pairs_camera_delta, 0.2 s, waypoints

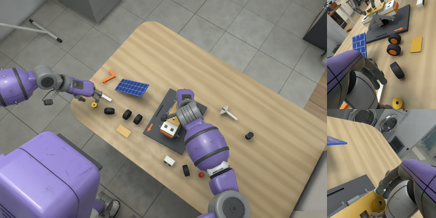R 69 -11 1008, 0 35 94, 2 -94 35, 34, tips 16 23 124, 24 71 125, 7 72 125, -10 40 64. L -308 -41 1057, -1 33 94, -100 8 -4, 38, tips 15 -20 124, 24 -73 126, 6 -73 125, -10 -41 66. Base. Camera 1058, 0 -34 -94

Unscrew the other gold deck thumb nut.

R: position x=+0 y=-1 z=+0 rotation rx=-0.1 ry=+8.5 rz=+23.5 grip=-1 thumb thumb_x=+0 thumb_y=+0 thumb_z=+0 index index_x=+0 index_y=+0 index_z=+0 middle middle_x=+0 middle_y=+0 middle_z=+1 ring ring_x=+0 ring_y=+0 ring_z=+2 | L: position x=+0 y=+0 z=+0 thumb thumb_x=+0 thumb_y=-1 thumb_z=+0 index index_x=+0 index_y=+1 index_z=+0 middle middle_x=+0 middle_y=+0 middle_z=+0 ring ring_x=+0 ring_y=+0 ring_z=+0
